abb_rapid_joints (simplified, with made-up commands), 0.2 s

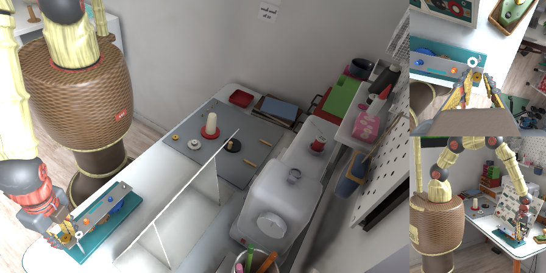R joints 51 31 38 82 0 28 -63, 398 -447 829, 0 0 -100, 21 -98 0, 30. Torso joints 287. Base. Camera 820 -559 1542, -29 64 -71, 87 48 8
MoveAbsJ [50.7,30.8,38.2,82.3,0.4,28.4,-63.4], v10, fine, tool0;
g_MoveTo 29.6;
Set_torso [286.8];
Set_base [0.0,0.0,0.0];

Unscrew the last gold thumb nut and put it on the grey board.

MoveAbsJ [50.7,30.8,38.1,82.3,0.3,28.4,-41.8], v10, fine, tool0;
g_MoveTo 16.6;
